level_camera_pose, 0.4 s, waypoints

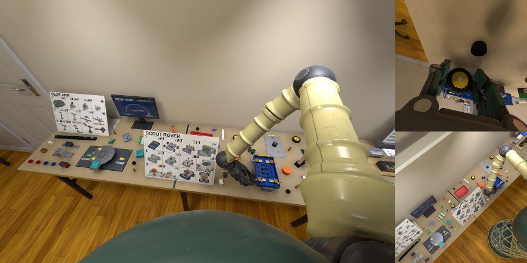R 287 858 415, 66 74 -9, 12 1 99, 54. Base. Camera 1674, 0 74 68, 100 0 0
R572715354566574491512501599054 B500500500

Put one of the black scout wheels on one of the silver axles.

R574715354566574491513501599045
